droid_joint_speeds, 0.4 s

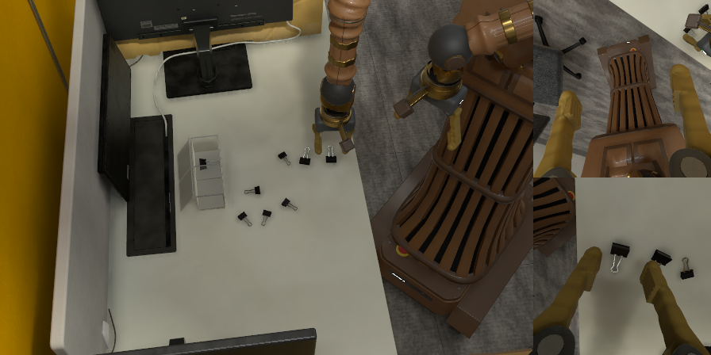R joints 121 7 0 114 -30 -7 -16, 396 -263 67, 0 0 -100, 64 -77 0, 46. L joints 147 -11 41 84 -16 -64 48, 428 -44 363, 0 0 -100, 0 -100 0, 100. Torso joints 405. Camera 1181 214 1373, -40 -35 -85, -63 77 -2

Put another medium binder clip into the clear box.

[-0.29, -0.06, -0.04, -0.16, 0.01, 0.14, 0.02, 0.54, 0.00, 0.00, 0.00, 0.00, 0.00, 0.00, 0.00, 0.00, 0.000]
